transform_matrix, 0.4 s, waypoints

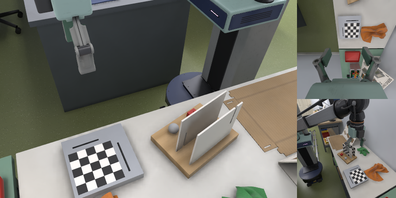R 751 513 336, 0 0 -100, -1 100 0, 86. Camera 799 894 615, -30 -61 -73, -91 41 3
matrix: -1.000 -0.008 -0.001 0.751 -0.008 1.000 0.000 0.513 0.001 0.000 -1.000 0.336; gripper: 0.086

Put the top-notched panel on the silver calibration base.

matrix: -0.994 -0.112 0.001 0.640 -0.112 0.994 0.000 0.558 -0.001 0.000 -1.000 0.311; gripper: 0.027
